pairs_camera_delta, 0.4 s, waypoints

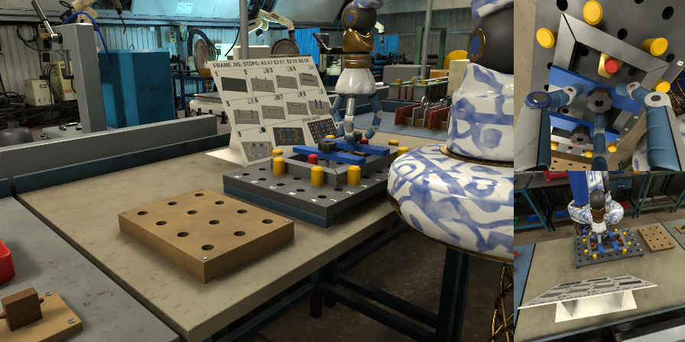R 224 -87 939, 2 95 30, 60 23 -77, 56, tips 0 -36 146, 31 18 147, -31 18 147. Base. Camera 298, -2 -96 -29

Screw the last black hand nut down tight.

position x=+0 y=+0 z=+0 rotation rx=+0.0 ry=+0.2 rz=+0.2 grip=-11 thumb thumb_x=+0 thumb_y=+5 thumb_z=+0 index index_x=-5 index_y=-2 index_z=+0 middle middle_x=+4 middle_y=-3 middle_z=+0 | base forward=+0 left=+0 turn_left=+0.0
